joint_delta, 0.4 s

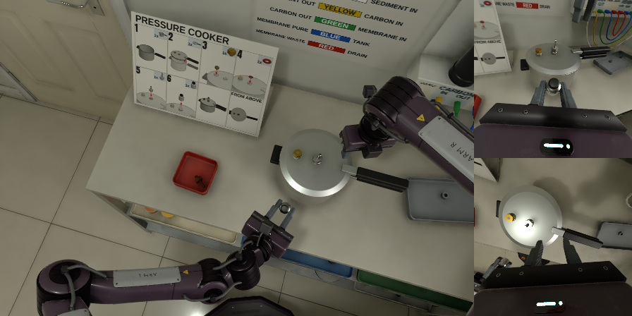R joints 112 39 -122 79 -76 20 126, 566 -283 1058, 0 1 -100, 4 -100 -1, 40. L joints 57 30 -108 112 25 -45 -121, 458 -105 976, 70 -58 -43, -64 -77 1, 28. Torso joints 814. Camera 259 37 1912, 35 -3 -94, -8 -100 0

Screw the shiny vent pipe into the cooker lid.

R532579470523490491480505 L505492531494435486538492
